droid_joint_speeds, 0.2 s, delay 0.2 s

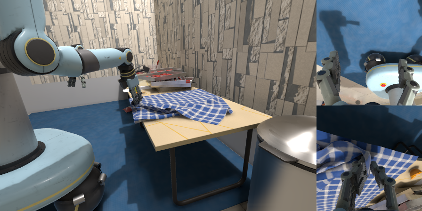R joints 3 3 106 8 -69 -157, 442 -239 360, 37 8 -93, 35 91 22, 2. L joints 30 0 86 0 -113 0, 465 241 403, -24 0 -97, 0 -100 0, 104. Torso joints 134. Camera -158 -704 582, 82 47 -32, 48 -88 -7

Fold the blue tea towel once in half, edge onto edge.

[0.01, 0.00, -0.01, 0.00, 0.00, 0.00, 1.00, 0.00, 0.00, 0.00, 0.00, 0.00, 0.00, 0.00, 0.000]
